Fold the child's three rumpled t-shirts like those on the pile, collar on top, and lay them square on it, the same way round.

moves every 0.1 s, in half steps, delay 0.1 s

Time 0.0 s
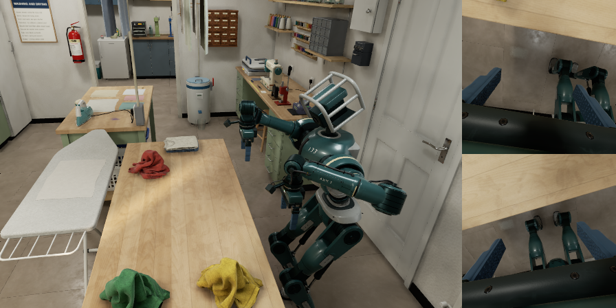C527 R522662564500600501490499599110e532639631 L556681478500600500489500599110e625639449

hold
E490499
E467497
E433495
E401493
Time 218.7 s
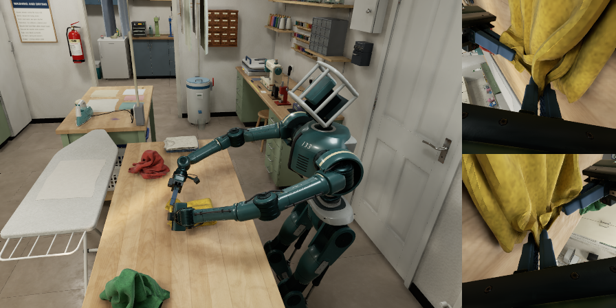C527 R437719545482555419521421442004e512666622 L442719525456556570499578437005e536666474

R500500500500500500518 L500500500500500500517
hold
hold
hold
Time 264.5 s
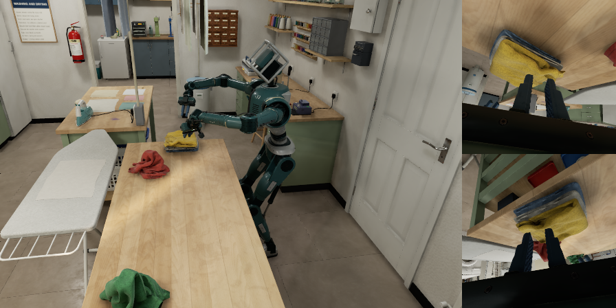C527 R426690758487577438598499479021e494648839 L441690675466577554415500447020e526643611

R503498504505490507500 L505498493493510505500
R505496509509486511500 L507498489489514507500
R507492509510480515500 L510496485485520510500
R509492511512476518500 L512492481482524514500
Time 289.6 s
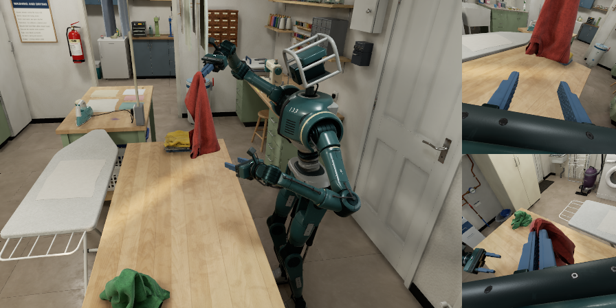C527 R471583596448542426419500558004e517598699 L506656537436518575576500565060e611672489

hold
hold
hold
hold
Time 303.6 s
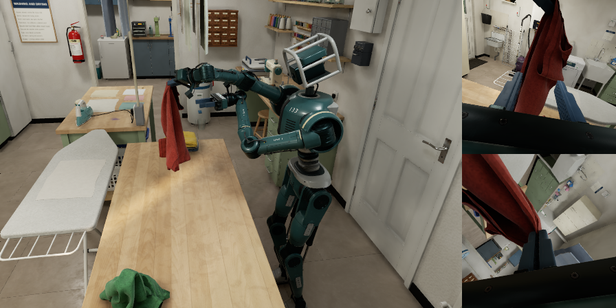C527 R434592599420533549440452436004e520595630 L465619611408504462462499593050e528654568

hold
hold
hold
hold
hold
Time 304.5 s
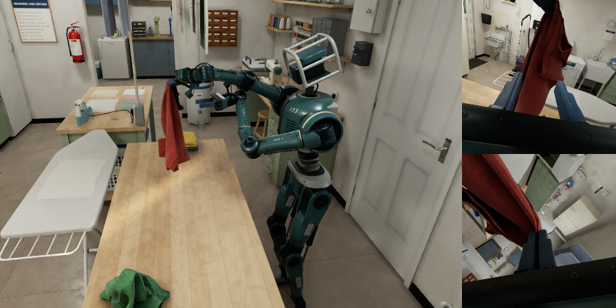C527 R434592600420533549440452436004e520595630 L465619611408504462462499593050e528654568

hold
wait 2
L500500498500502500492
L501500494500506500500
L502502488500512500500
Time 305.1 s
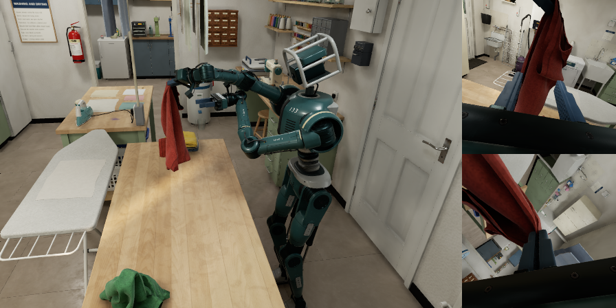C527 R434592600420533549440452436004e520595630 L465619611407504463463499593045e528655568

L501502484500516500500
L499504480500522500500
L498502475500528500500e501522433
L496502475500530500500
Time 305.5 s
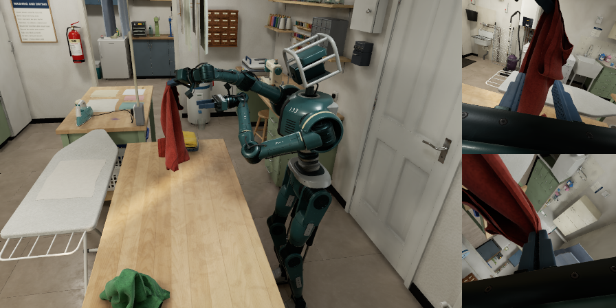C527 R434592600420533549441452436004e520595630 L465619608404504474474500596042e529658560

L496502477500532500500
L495502481500532500500
L494504485500530500500
L492504489500530500500
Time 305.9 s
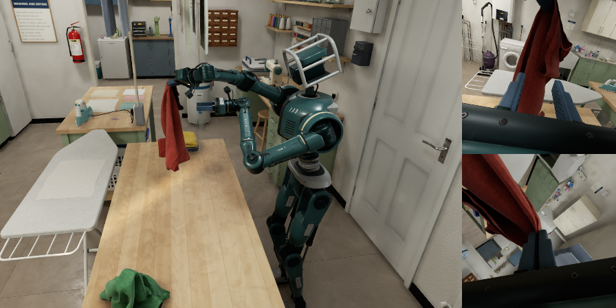C527 R434592600420533549441452435004e521595630 L464620603400504497497500600042e531663546

L489504494498530500500
L488504496500530500500
L488506498500532500500e515498446
L488506500500532500500
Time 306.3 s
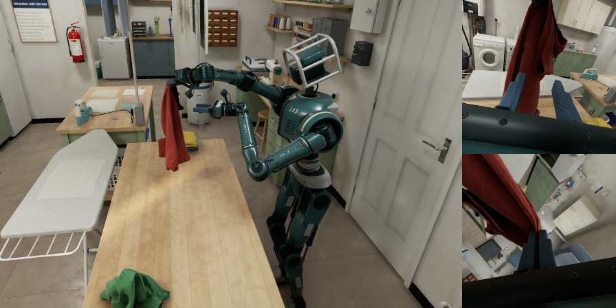C527 R434592600420533549441452436004e521595630 L462621601402504519519500598042e534665535

L484504501500532500500
L479504503500530500500
L476502500500530500500
L476504500500530500500
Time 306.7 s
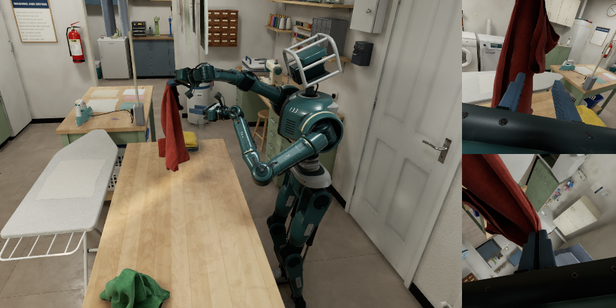C527 R434592600420533549441452435004e521595630 L458622601409504541541500591042e536664525

L474504500500528500500
L468500507500518500500
L463498518
L459502530
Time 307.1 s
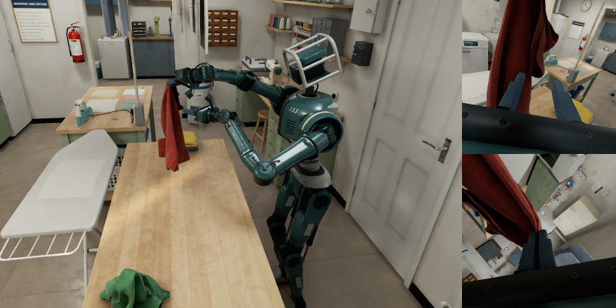C527 R434592599420533549441452435004e521595630 L452622602418504557557500582042e537658519

L460504532
L469504527
L478504521
L486502514
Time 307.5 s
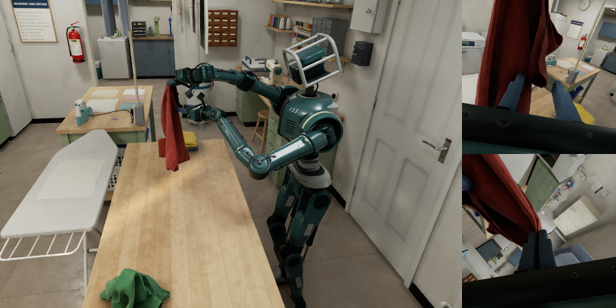C527 R434592600420533549440452436004e521595630 L444623608418504557557500582042e532655526

L491502509
hold
hold
L500500500
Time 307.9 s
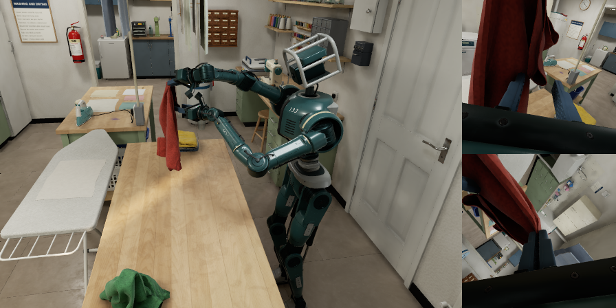C527 R434592600420533549440452436004e521595630 L442623610418504557557500582042e531655529

hold
hold
hold
hold
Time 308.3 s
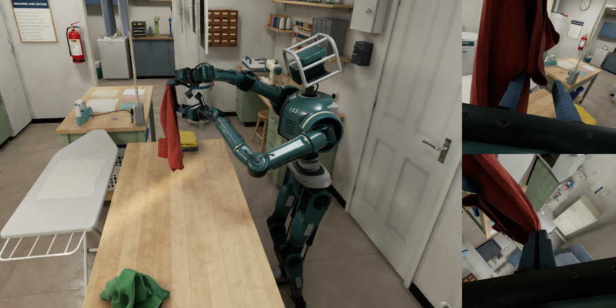C527 R434592600420533549440452436004e521595630 L442623610418504557557500582042e531655529

L500500500500500500460
L500500500500500500460
L500500500500500500460
hold
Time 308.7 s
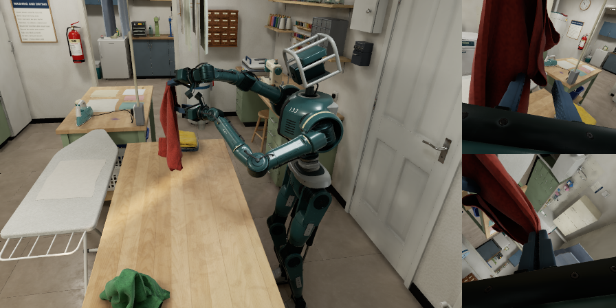C527 R434592600420533549440452436004e521595630 L442623610418504557557500582042e531655529

hold
hold
L500500500500500500464
hold
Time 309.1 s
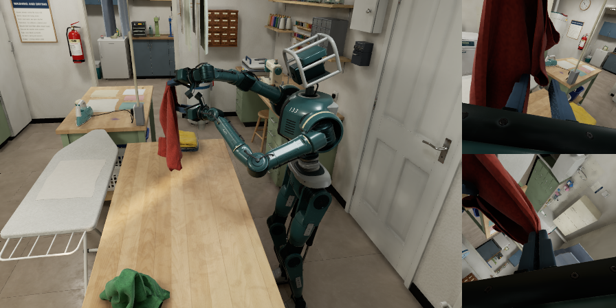C527 R434592600420533549440452436004e521595630 L442623610418504557557500582027e531655529

hold
hold
hold
hold
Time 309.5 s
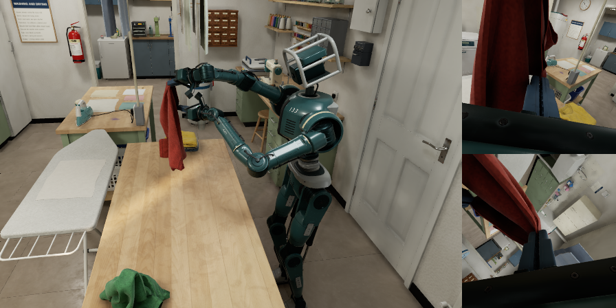C527 R434592600420533549440452436004e521595630 L442623610418504557557500582002e531655529

hold
hold
hold
hold
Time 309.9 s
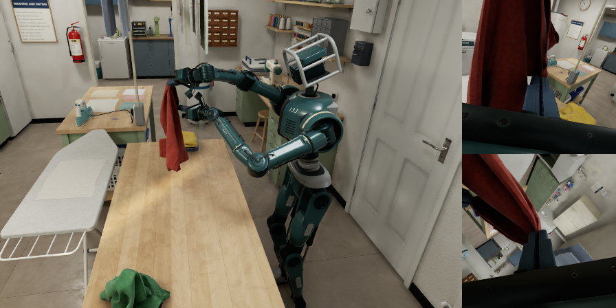C527 R434592600420533549440452436004e521595630 L442623610418504557557500582002e531655529

hold
hold
hold
hold
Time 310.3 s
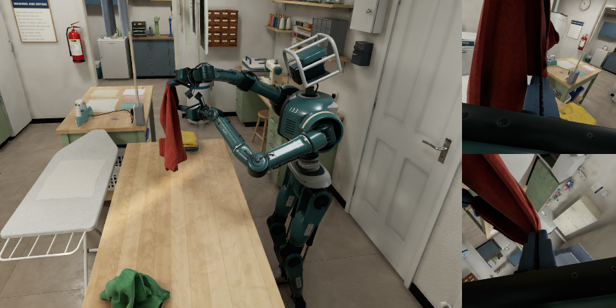C527 R434592600420533549440452436004e521595630 L442623610418504557557500582002e531655529

hold
hold
hold
hold
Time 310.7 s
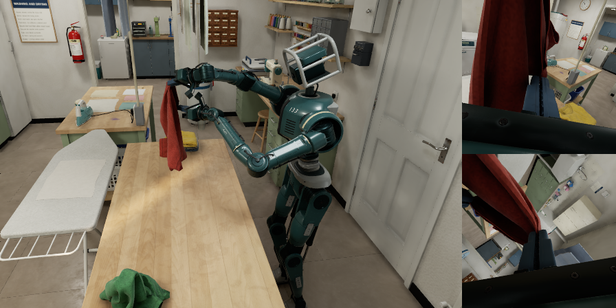C527 R434592600420533549440452436004e521595630 L442623610418504557557500582002e531655529

hold
hold
hold
hold
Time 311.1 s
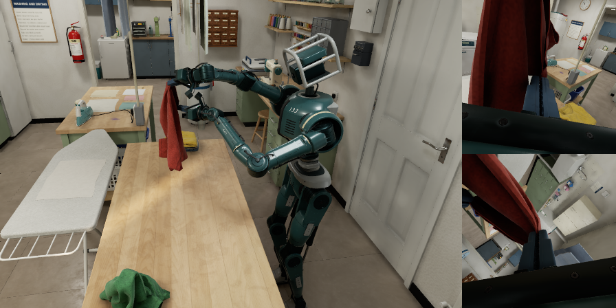C527 R434592600420533549440452436004e521595630 L442623610418504557557500582002e531655529

hold
hold
hold
hold
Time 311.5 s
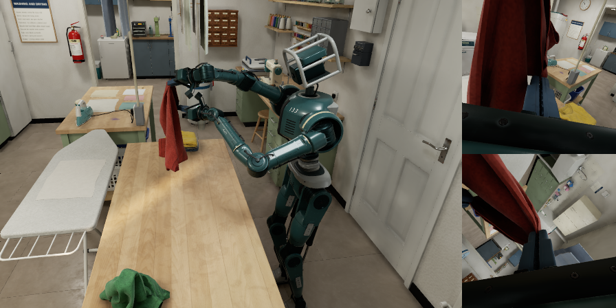C527 R434592600420533549440452436004e521595630 L442623610418504557557500582002e531655529

hold
hold
hold
hold
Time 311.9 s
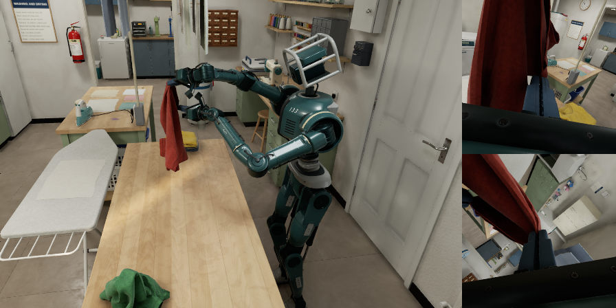C527 R434592600420533549440452436004e521595630 L442623610418504557557500582002e531655529

hold
hold
hold
hold
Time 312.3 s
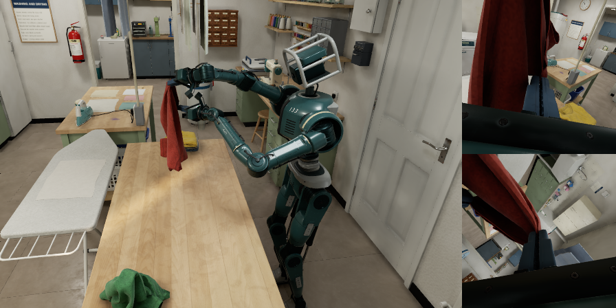C527 R434592600420533549440452436004e521595630 L442623610418504557557500582002e531655529

hold
hold
hold
hold
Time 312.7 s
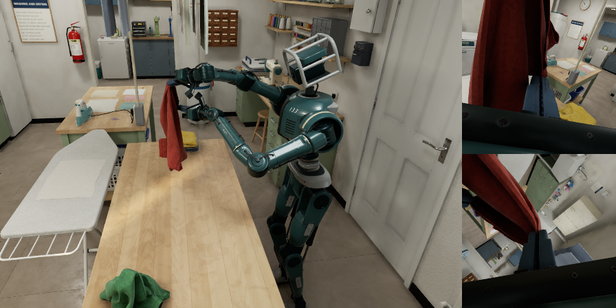C527 R434592600420533549440452436004e521595630 L442623610418504557557500582002e531655529

hold
hold
hold
hold
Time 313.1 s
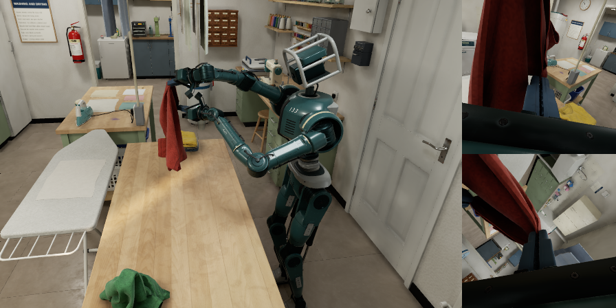C527 R434592600420533549440452436004e521595630 L442623610418504557557500582002e531655529

hold
hold
hold
hold
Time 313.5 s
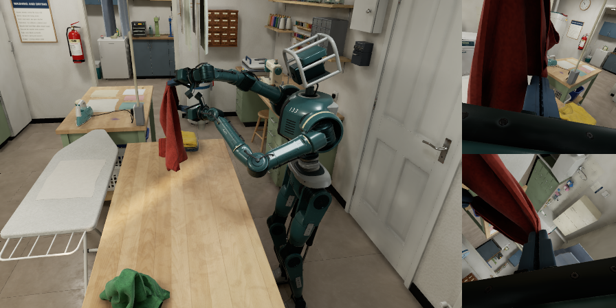C527 R434592600420533549440452436004e521595630 L442623610418504557557500582002e531655529

hold
hold
hold
hold
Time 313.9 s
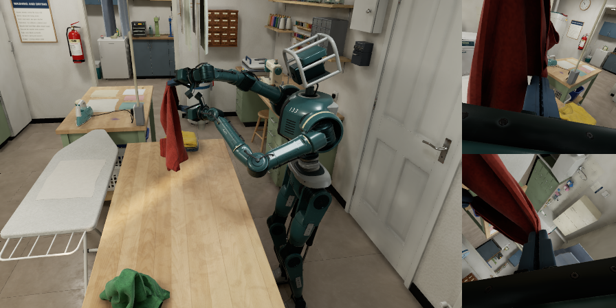C527 R434592600420533549440452436004e521595630 L442623610418504557557500582002e531655529

hold
R500500500500498500500 L502500498
R500502502500494500500 L503498494
R501502506500488500500 L504498490
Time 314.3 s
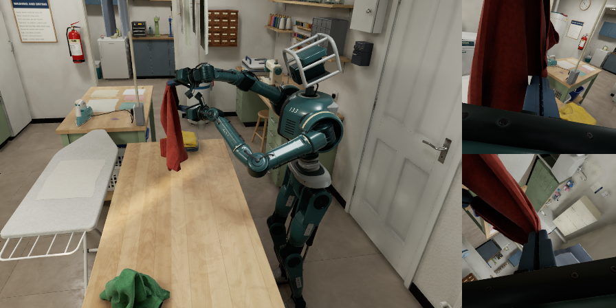C527 R434592599419533549441452435004e520595631 L442623610418504557557500582002e531655529

R501502508500482500500 L508498489498502498500
R502502511500476502500 L510498487497504495500e502482474
R506504511500472502500e486480589 L513498482497504495500
R508504513500468500500 L516498478497504495500
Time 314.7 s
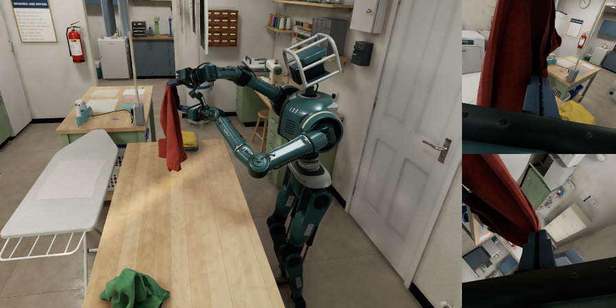C527 R434592601413532538450452428004e516592644 L443623607419506558558500581002e532654525

R508506513500466500500 L518496479497504495500
R508508511500466500500 L518496479495504495500
R509510509500468502500 L518494477495504495500
R513510508500468502500 L518492477497504495500
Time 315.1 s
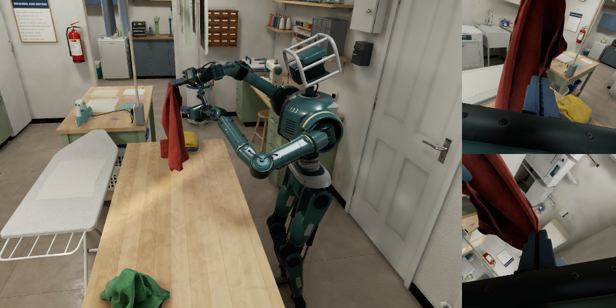C527 R436594604407532516469451418004e514589663 L447622603421511560560500580002e534650519

R515510508502468500500 L518490479497504495500
R515510508502468500500 L517490481497504495500
R515512507500468502500 L517490481497504495500
R517514505496468501500e509518568 L520490479495506493500
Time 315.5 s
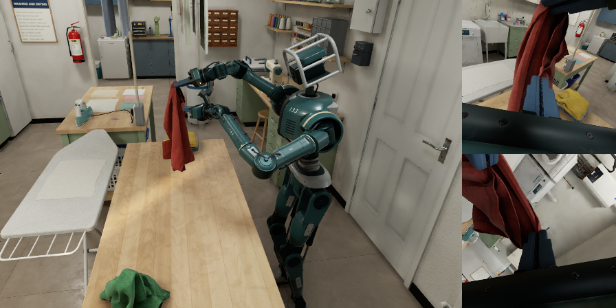C527 R439596605405531494489452413004e513592678 L451620598423515562563500578002e536647513

R517514505494468499500 L522488475491506491500
R519512505492468499500 L525482474489506490500
R519512505492468499500 L525478472489508490500
R519514507490468498500 L525472472489508490500
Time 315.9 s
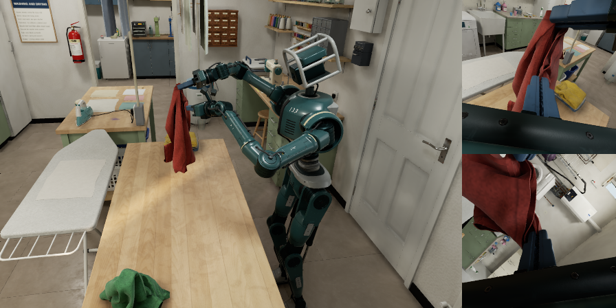C527 R443599606409530471510448415004e515597692 L456618593426523564566500576002e538642508

R521514505490468498500 L527466472489508490500
R523516506490468498500 L529460472490508488500
R526518504490468498500 L530456475490508488500
R528520503490468498500 L528456476489508490500
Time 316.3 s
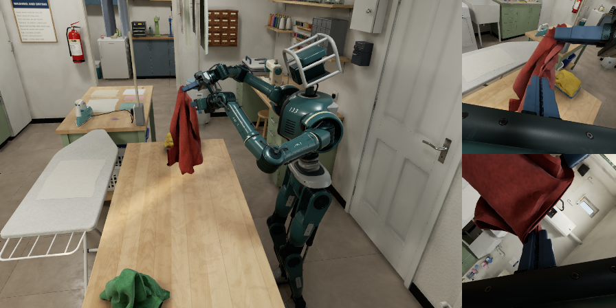C527 R447602607419528449528442423004e518604704 L461610587432533566570501571002e540634504

R528520501490468498500 L524456478489508490500
R532522493486470496500 L524454480490508488500
R535524483483474493500 L525450482488508488500
R539530470483476491500 L527448482485508490500e501442508
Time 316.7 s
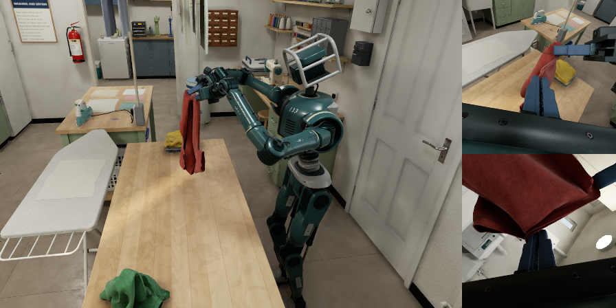C527 R453606607433524430543436437004e521610712 L467601583440544567574500567002e540626504

R541532458483478491500 L527448486487506490500
R535530459487482494500 L522452487489504490500
R528526466491486494500 L516458488493504493500
R516520478495490495500 L509468491494502497500
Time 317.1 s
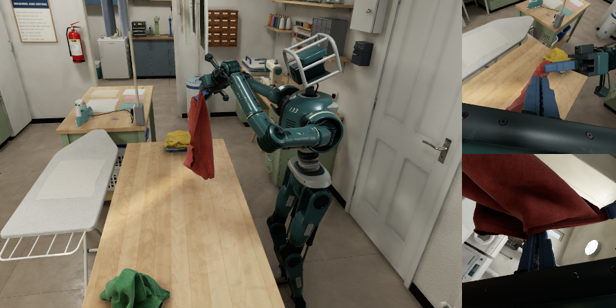C527 R462611599447518417549427453004e520615713 L472591580447555565578500563002e540614507

R508516489499496496500 L507476495
L503482494
hold
R496516501
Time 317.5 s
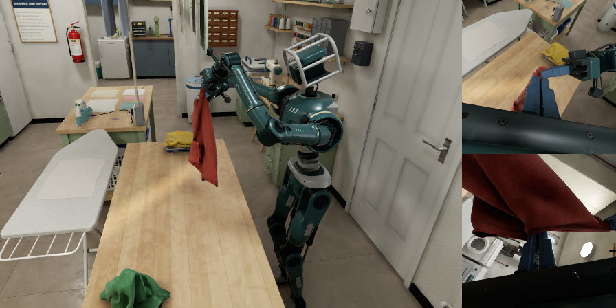C527 R465612596451514414550424459004e519617712 L474588580450559564579500562002e539610509

hold
hold
R500500500500500500500
hold
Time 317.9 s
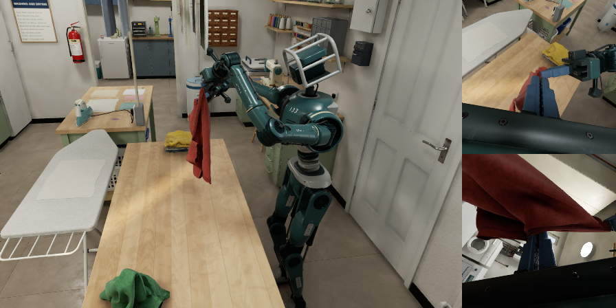C527 R465612596451514414550424459004e519617712 L474588580450559564579500562002e539610509

hold
hold
R498510502502502498540
R498510502504502499540
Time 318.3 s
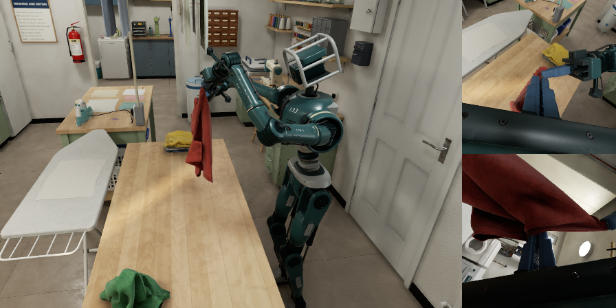C527 R465610595452513413551424460004e519617712 L474587580450558564579500562002e539610509

R498512502504500499538
R498506502
hold
R498508502502502498500
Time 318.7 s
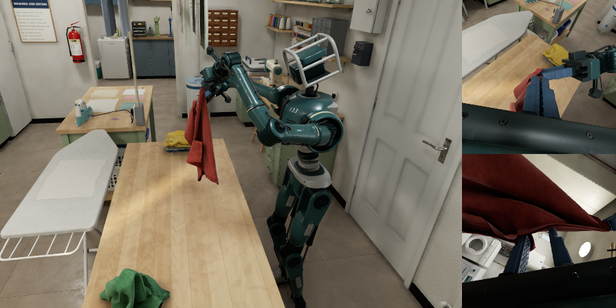C527 R465611595452513413551424460034e519617712 L474587579449558564578500562002e540610509

hold
hold
hold
hold
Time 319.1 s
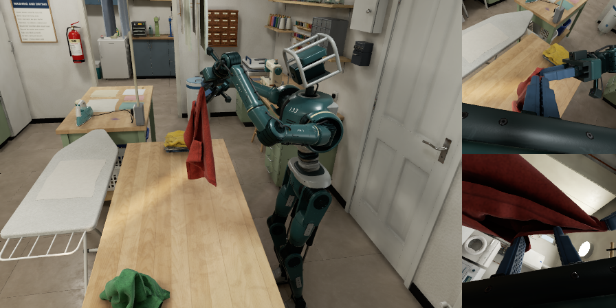C527 R466610595452513413551424460044e519617712 L474587579449558564578500562002e539610509

R497522508503502494500
R497532516504502490500
R502532525499504484500
R507530534493506479500
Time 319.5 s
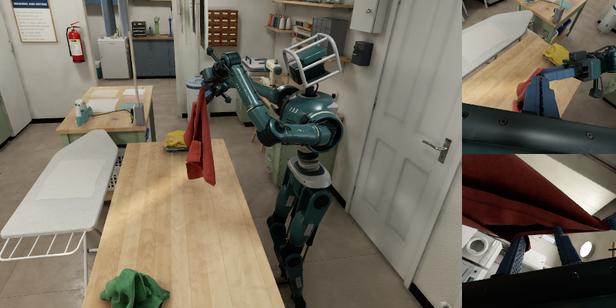C527 R466612596452514413549422461044e520618713 L474587580450558564578500562002e539610509

R514522541488504476500
R517524547484504471500
R516526551483506469500
R516528549483506467500
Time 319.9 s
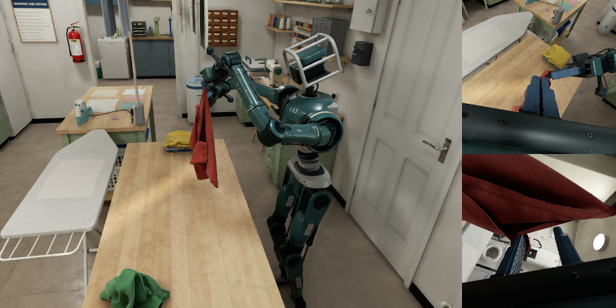C527 R468617605452514413534412467044e525621720 L474587579449557564578500562002e540611509

R515530545483504467500
R512530540483504467500
R509526532483506469500
R509524522483504469500
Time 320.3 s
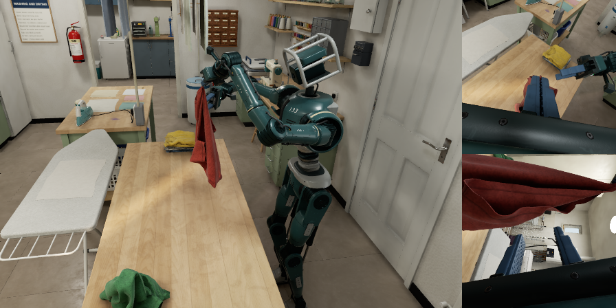C527 R471623614453514413511403479045e533625728 L474586579449557564578500562002e540610509

R509526518483504469500
R509524518481504469500
R509524518481504469500
R507524517483502469500
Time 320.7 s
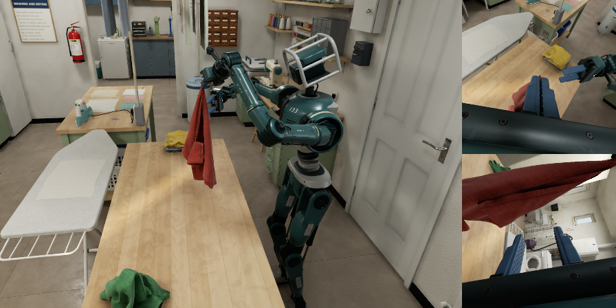C527 R473628619453513413487401492045e538627731 L474586579449557564578500562002e540610509

R508524515483502469500
R506524513483502469500
R506524513483502467500
R506524515481504467500
